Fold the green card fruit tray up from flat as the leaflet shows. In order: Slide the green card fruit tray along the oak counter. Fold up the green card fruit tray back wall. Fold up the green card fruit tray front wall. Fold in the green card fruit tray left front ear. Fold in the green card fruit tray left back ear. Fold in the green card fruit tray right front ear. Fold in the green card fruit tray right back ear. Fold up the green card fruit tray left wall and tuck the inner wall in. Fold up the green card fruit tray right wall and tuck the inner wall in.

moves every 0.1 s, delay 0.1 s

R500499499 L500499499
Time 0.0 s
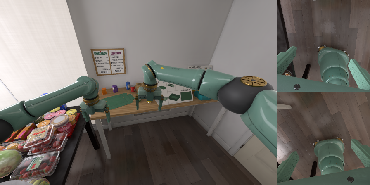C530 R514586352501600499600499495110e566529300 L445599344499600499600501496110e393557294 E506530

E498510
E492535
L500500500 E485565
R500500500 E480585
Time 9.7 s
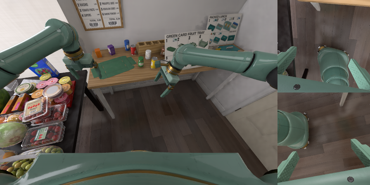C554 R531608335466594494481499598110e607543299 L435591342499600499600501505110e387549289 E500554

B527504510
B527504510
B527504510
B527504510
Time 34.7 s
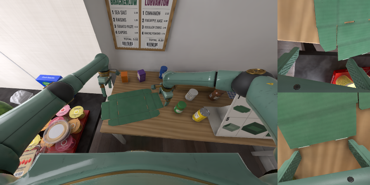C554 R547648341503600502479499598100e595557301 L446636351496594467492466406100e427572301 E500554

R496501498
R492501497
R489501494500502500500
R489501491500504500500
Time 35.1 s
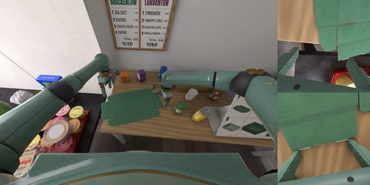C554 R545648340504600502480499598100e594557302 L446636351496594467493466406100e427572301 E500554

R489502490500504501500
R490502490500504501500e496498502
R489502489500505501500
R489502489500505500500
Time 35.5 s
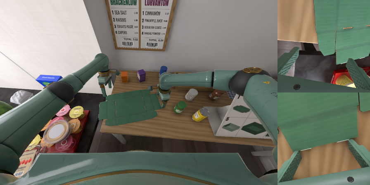C554 R541648336504600502485499599100e592557303 L446636351496594467493466406100e427572301 E500554

R490502489500504500500
R490503489500504501500
R489503489500504501500
R489503489500505501500
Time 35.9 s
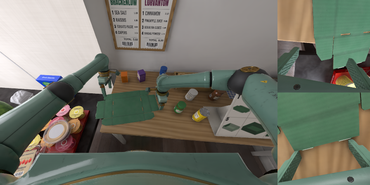C554 R537648333504600502491499600100e591557303 L446636351496594467493466406100e427572301 E500554

R490503489500505501500
R490503490500504501500
R489502489500504501500
R488502489500504500500
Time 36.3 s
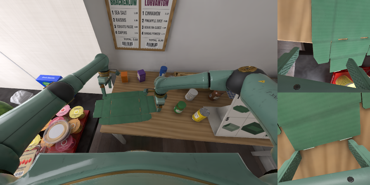C554 R533648329504600502497498600100e589557304 L446636351496594467493466406100e427572301 E500554

R492502493500503500500
hold
hold
hold
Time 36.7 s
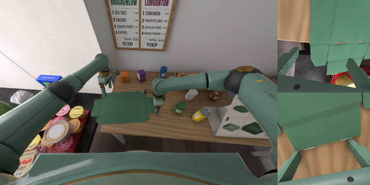C554 R532648327504600501500499600100e588557304 L446636351496594467493466406100e427572301 E500554

R500502506
R500502510
R498502507500501500500
R496502500500502500500
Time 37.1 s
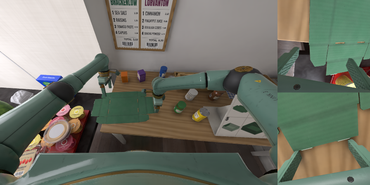C554 R531648329504600501500499600099e588557305 L446636351496594467493466406100e427572302 E500554

R493501495500503500500
R491501492500503501500
R491501492500502501500
R493501493500503500500
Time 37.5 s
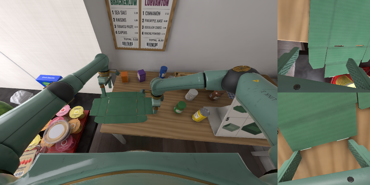C554 R529648326504600501505499600100e586557305 L446636351496594467493466406100e427572301 E500554

R493501493500503500500
R493501492
R493501492500502500500
R494502492500503500500
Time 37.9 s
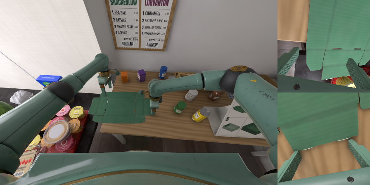C554 R526648323504600501508499600100e585557305 L446636351496594467493466406100e427572301 E500554

hold
R498502497
hold
hold
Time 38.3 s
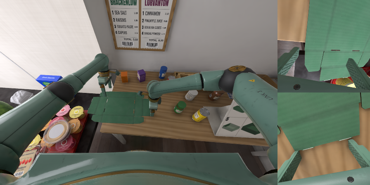C554 R525648322504600501510499599100e584557306 L446636351496594467493466406100e427572301 E500554

R500496501500500501490 L499500499
R498491501500500501468 L499501499500499500500
R482490503501499504500 L499501499
R465493504501498509477 L499501499500499500500
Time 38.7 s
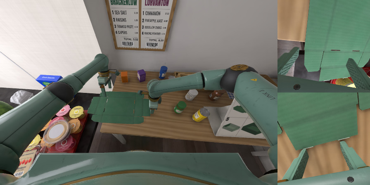C554 R522645323501600501509499600068e584556306 L446636351496594466493466406100e427572301 E500554

R457497505501498511500 L498502500500498500500
R456498504501499511478 L499502500
R456497504501499511500 L500501499500499500500
R457496504501498512478 L499501499500499500500
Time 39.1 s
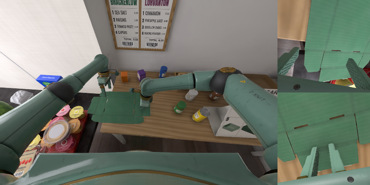C554 R503644324486599502507499600022e576561306 L446637351497594466495466406100e427572301 E500554

R457495505501498512500 L499501499
R457497505501498511500 L500502499500499500500
R459502504502499509500e476510498 L500504498
R464508502501500508500 L500506497
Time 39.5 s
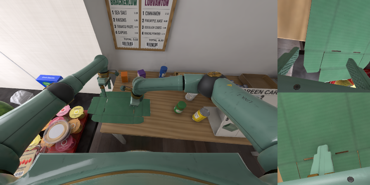C554 R485644326471596502505499600000e566566306 L445639350498594466497466406100e427573301 E500554

R479508501501500505500 L499508497
R494506501 L499508496
R500504500 L500508496
R500504499 L500507497
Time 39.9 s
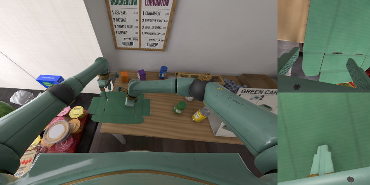C554 R479646327467594503505499600000e563569305 L445642349498594466497466406100e427574300 E500554

R500505499 L500507497
R500507500 L500507497
R500508500 L500505498
hold
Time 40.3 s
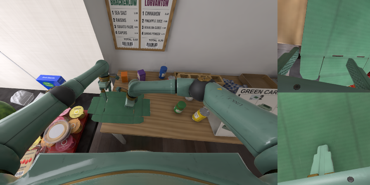C554 R479647327466594503505498600000e562569305 L445645348498594466497466406100e427576300 E500554

hold
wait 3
L499500502
hold
hold
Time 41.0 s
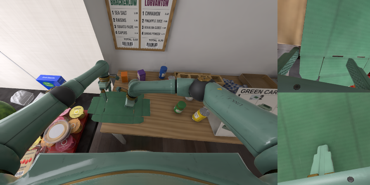C554 R479647327466594503505499600000e562569305 L445645348498594466497466406100e427575300 E500554

hold
L501500498
L501501496
L500501496
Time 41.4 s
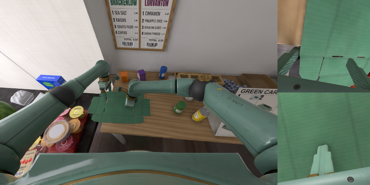C554 R479647327466594503505499600000e562569305 L445645348497594466497466406100e426576299 E500554

L500499498
L500498499
L500497499
L500495499
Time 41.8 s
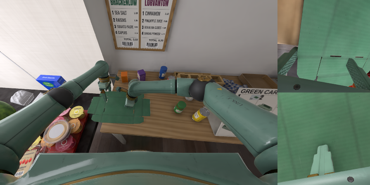C554 R479647327466594503505499600000e562569305 L445644347498594467497466406101e425577298 E500554

L500494499
L500493499
L499492499
L499491498
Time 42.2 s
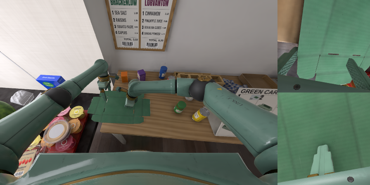C554 R479647327466594503505499600000e562569305 L445641346497594466497466406101e423576298 E500554

L500491497
L500491496
L500492495
L500492495
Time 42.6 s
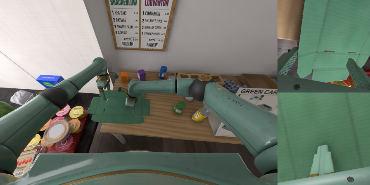C554 R479647327466594503505499600000e562569305 L445638345497594467497466406101e419576297 E500554

L501493494
hold
hold
hold
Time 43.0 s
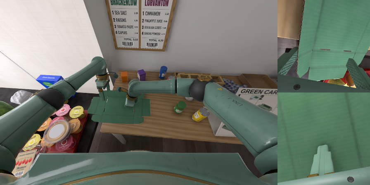C554 R479647327466594503505499600000e562569305 L445636343497594467497467406101e417576296 E500554

L500497496
L500493492
L500492490
L499494489
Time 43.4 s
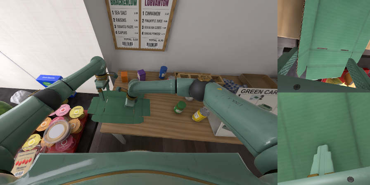C554 R479647327466594503505499600000e562569305 L445633341497594467497467406100e413575295 E500554

L499495489
L499497489
L499499490
L500500490
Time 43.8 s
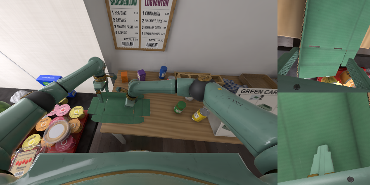C554 R479647327466594503505499600000e562569305 L445632336498594467497467406100e408575292 E500554

L500501490
L500503490
L500504491
L500504493e498506495
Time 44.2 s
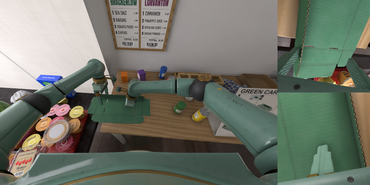C554 R479647327466594503505499600000e562569305 L445633332498594467497467406100e406576290 E500554

L500502496
L500501499
L499499504
L499497508
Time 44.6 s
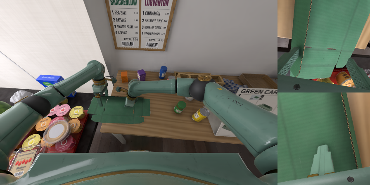C554 R479646327466594503505499600000e562569305 L445633332498594467497467406100e406577290 E500554

L499498511
L500499512
L501500512
L501501511
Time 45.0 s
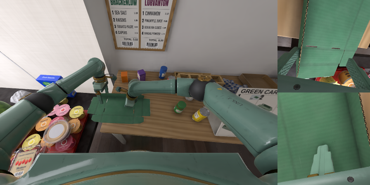C554 R479646327466594503505499600000e562569305 L445632336498594466497466406100e409576293 E500554

hold
hold
L499500501
hold
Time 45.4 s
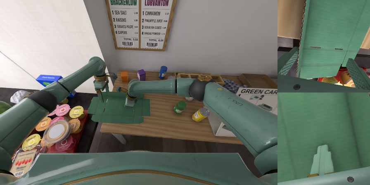C554 R479646327466594503505499600000e562569305 L445632338498594466497466406100e411576293 E500554

hold
L500501506
L500501511
L500502513
